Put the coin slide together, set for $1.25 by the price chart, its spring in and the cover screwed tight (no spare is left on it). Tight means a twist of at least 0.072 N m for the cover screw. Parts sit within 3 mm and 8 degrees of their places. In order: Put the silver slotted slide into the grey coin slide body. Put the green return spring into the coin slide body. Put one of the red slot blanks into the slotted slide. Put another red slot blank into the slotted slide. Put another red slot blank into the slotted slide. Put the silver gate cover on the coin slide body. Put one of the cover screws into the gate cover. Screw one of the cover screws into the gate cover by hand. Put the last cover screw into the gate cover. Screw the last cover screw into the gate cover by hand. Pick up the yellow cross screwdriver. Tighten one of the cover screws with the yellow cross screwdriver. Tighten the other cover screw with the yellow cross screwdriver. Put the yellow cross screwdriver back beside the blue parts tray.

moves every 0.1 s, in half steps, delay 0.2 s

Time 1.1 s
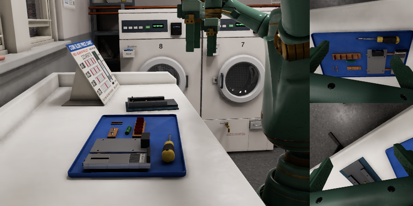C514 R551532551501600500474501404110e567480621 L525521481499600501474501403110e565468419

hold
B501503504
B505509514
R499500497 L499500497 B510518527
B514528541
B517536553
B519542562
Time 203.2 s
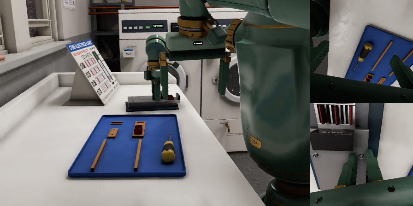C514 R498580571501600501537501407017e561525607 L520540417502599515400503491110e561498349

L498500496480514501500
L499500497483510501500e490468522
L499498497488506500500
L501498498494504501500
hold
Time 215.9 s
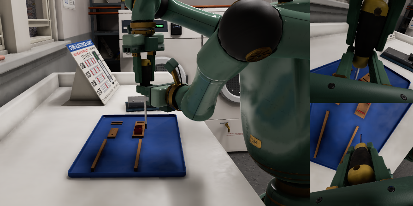C514 R491542472500600499577501563033e500487545 L488548474436501577577499564026e535505374

hold
L500500500500500500532
hold
hold
hold
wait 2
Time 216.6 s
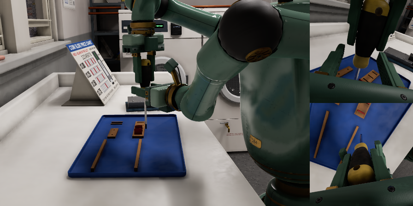C514 R491542472500600499577501563033e500487545 L488548474436501577577499564058e535505374

R482496524
R467492548499496502500
R475492558500484500500 L502498501
R497496553500470500500
R509496549500462500500
R509498549500462500500
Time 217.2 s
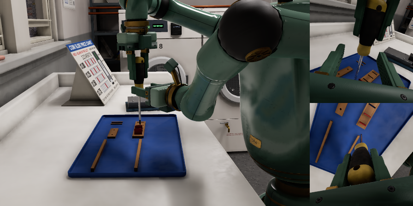C514 R487541482500600499572501569033e502487552 L488548474436501577577499564058e535505374

R508498550500462500500
R508498550502462501500
R509496549502462501500
R509496549500462500500
R509496549500460500500
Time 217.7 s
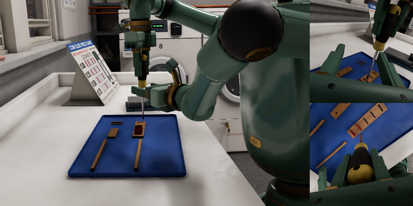C514 R489541495500600499544501590033e507487564 L488548474436501577577499564058e535504374

R508498550500460500500
R508498550500462500500
R508498550500462500500
R509498549502462501500
R508498550502462501500
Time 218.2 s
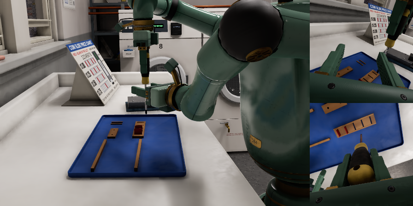C514 R491541508500600498510502599033e514489575 L488548474436501577577499564058e535505374

R508498550500462500500
R508498550500462500500
R508496550500462500500
R508498550502462501500
R509498549502460501500
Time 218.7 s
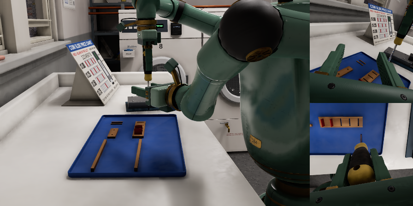C514 R492541521500600498475502597033e522492585 L488548474436501577577499564058e535505374

R509498549500460500500
R509498549500462500500
R508498550500462500500
R509498549502462501500
R509498549502462501500
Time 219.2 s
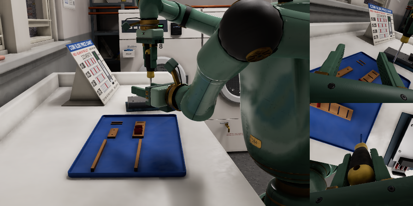C514 R494540534500600498443502582033e531497594 L488548474436501577577499564058e535504374

R509498549502462501500
R507498548501460498500
R506498549501460498500
R506498549502462501500
R508498550502462501500
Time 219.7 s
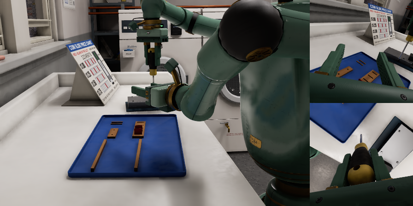C514 R496540547501600498418502557033e539504600 L488548474436501577577499564058e535504374

R509498549502462501500
R508496550500462500500
R508496550500462500500
R508496550503460499500
R507498548503462499500e526516507 Le498500499
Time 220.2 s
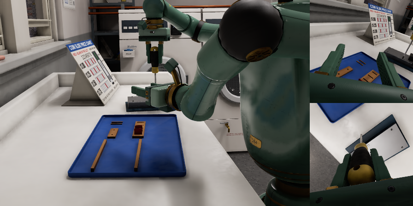C514 R498540560501600498404501526033e547512604 L488548474436501577577499564058e535504374

R504502538502470501500e522508507
R500510526500478500500
R498510518500482500500
R499512516501486498500
R501506510502492501500
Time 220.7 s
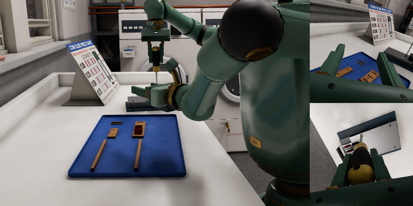C514 R499541569501600498400501499033e553517606 L488548474436501577577499564058e535504374

hold
hold
hold
hold
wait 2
R499498497
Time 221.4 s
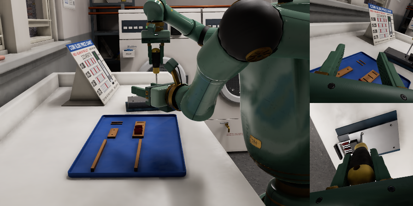C514 R499543571501600499400501494033e554518606 L488548474436501577577499564058e535505374

hold
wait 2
R499502502
R499504502
R499506502
R499504502
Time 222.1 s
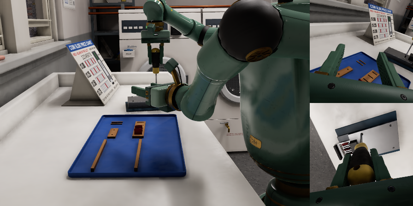C514 R498543571501600499400501494033e554518606 L488548474436501577577499564058e535505374

Re503496502
R502500501
hold
hold
hold
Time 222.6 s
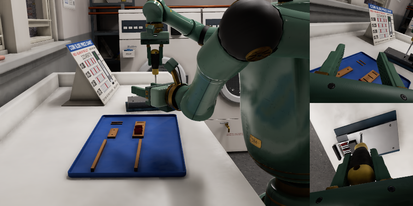C514 R498544571501600499400501494033e554518606 L488548474436501577577499564058e535504374

R501500498
R503502499
R503504499
hold
R501504498
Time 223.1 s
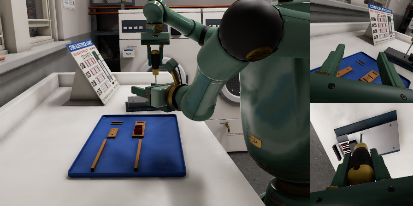C514 R498544571501600499400501494033e555518606 L488548474436501577577499564058e535504374

hold
hold
hold
R502504501498518499500
R502504501498538499500
R502504501498548499500
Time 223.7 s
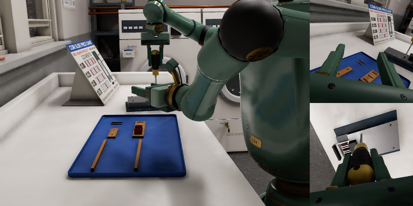C514 R498545571501600500400501494033e554518606 L488548474436501577577499564058e535504374

R500504500498546499500
R500504500498530499500
hold
hold
R503502499
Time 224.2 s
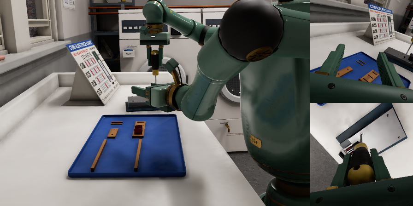C514 R498545571501600499403501526033e554518606 L488548474436501577577499564058e535504374

R503502499499504502500
R503502499497520501500
R500504500498538499500
R500504500498546499500
R500504500498544499500
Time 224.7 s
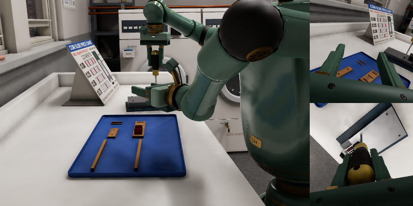C514 R498545571500600499406500533033e555518606 L488548474436501577577499564058e535504374

R500504500499530502500
hold
hold
R500504500
R500504500497504501500
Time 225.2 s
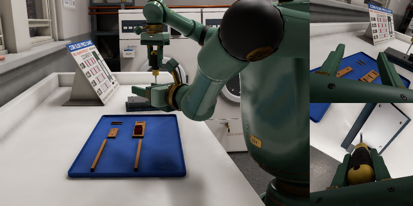C514 R498545571500600499419501559033e554518606 L488548474436501577577499564058e535504374

R500504500497520501500
R500504500497538501500
R500504500499548502500
R502504501499546502500
R502504501497530501500
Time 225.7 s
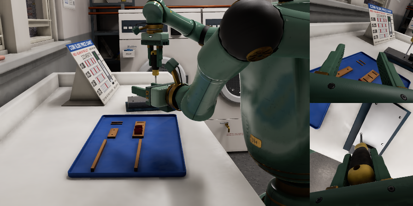C514 R498545572500600499431501572033e554518606 L488548474436501577577499564058e535504374

hold
hold
hold
R500504500499510502500
R500504500499516502500
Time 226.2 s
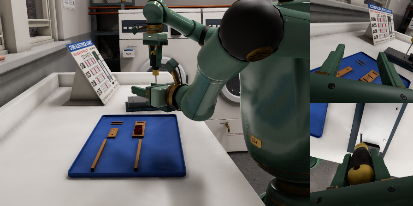C514 R498545572500600499443501582033e555518606 L488548474436501577577499564058e535504374

R500504500499518502500
R500504500497518501500
hold
hold
hold
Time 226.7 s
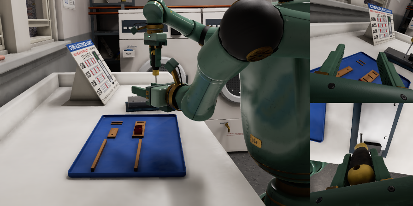C514 R499545572500600499453501588033e555518606 L488548474436501577577499564058e535504374

R500504500499522502500
R500504500499542502500
R500504500499550502500
R500504500499548502500
R500504500497532501500
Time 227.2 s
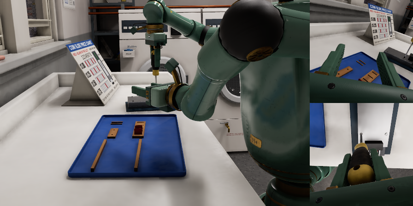C514 R499545571499600499470500595033e555518606 L488548474436501577577499564058e535504374

hold
R500504500497506501500
hold
hold
R500498500
R500492500
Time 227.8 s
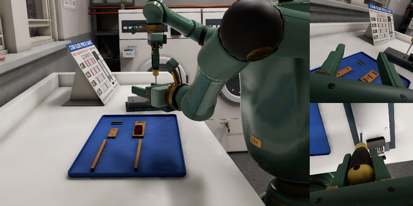C514 R499545571500600500487500599033e554518606 L488548474436501577577499564058e535504374

R500486500
R501482498
R501480498
hold
hold
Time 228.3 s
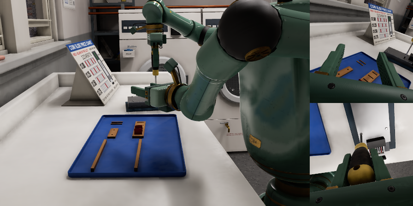C514 R499545572500600499487501599033e555518606 L488548474436501577577499564058e535504374

hold
hold
R502488497
R502490497
R502490497
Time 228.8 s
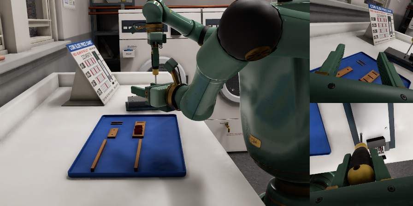C514 R498544572500600499487501599033e554518606 L488548474436501577577499564058e535504374

R501490498
R501500498
R502510501
R502508501
R503504499
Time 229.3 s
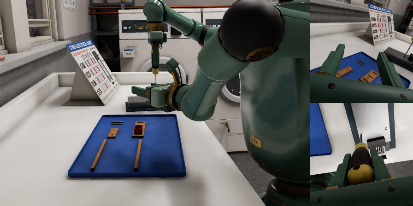C514 R498544571499600498488501599033e555518606 L488548474436501577577499564058e535504374

R503504499502498501500
R501502498500494500500
R500500500499492502500
R500500500499494502500
R500500500499496502500
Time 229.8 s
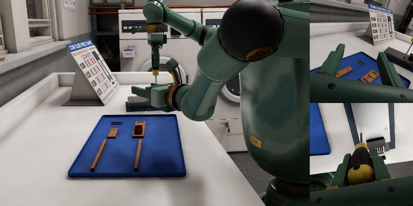C514 R499545571499600499485501599033e555518606 L488548474436501577577499564058e535504374

hold
hold
R500498500
R500496500
R500494500
R501492498
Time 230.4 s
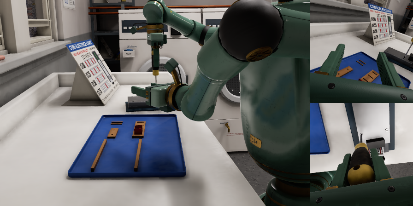C514 R499545571499600499483501599033e555518606 L488548474436501577577499564058e535504374

hold
hold
hold
R501492506
R499484516
R496486540e512490503 Le499500502
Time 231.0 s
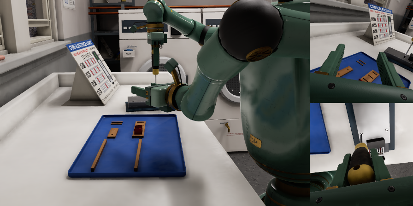C514 R499544571499600499483501599033e555518606 L488548474436501577577499564058e535504374

R492494564e523488505 Le499500502
R492500578e528490504
R493500577e524490504 Le500498500
R498502551e518490502
R498504525
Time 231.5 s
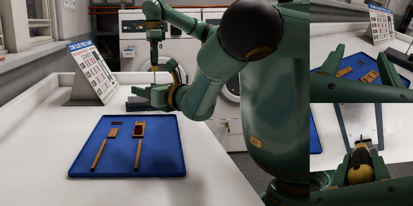C514 R497542583499600498483502599033e559516607 L488548474436501577577499564058e535504374

R498504511
R500506507
R501504506
hold
hold
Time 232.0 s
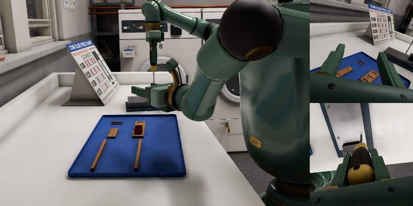C514 R496543591499600499483501599033e562515608 L488548474436501577577499564058e535504374

hold
R501500498
R501502498e507492500
R503504499
R502506501
R500506500
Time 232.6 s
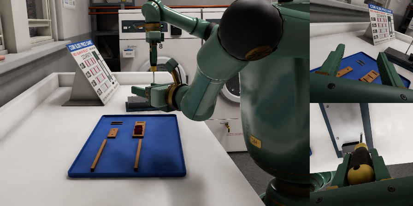C514 R496544591499600499483501599033e562514608 L488548474436501577577499564058e535504374

R500506500
hold
R500506500
hold
hold
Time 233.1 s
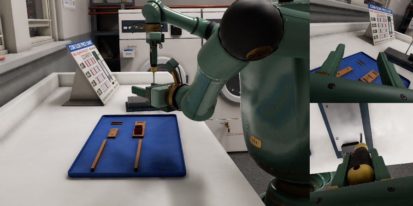C514 R497545591499600499483501599033e563514608 L488548474436501577577499564058e535504374

R500506500498522499500
R500506500498544499500
R502504501500554500500
R503504499500554500500
R502504501500554500500
R500504500498554499500
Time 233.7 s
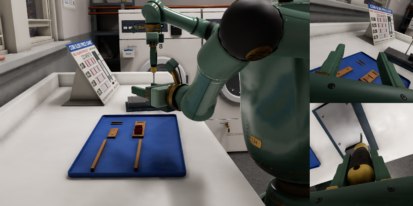C514 R497545591498600499512501599033e563514608 L488548474436501577577499564058e535504374

R500504500498556499500
R500504500500554500500
R500504500500536500500
hold
hold
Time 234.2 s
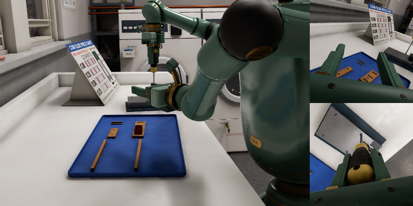C514 R497545591498600500555501584033e563515608 L488548474436501577577499564058e535504374

hold
R502504501500524500500
R502504501500544500500
R502504501500554500500
R500504500500552500500
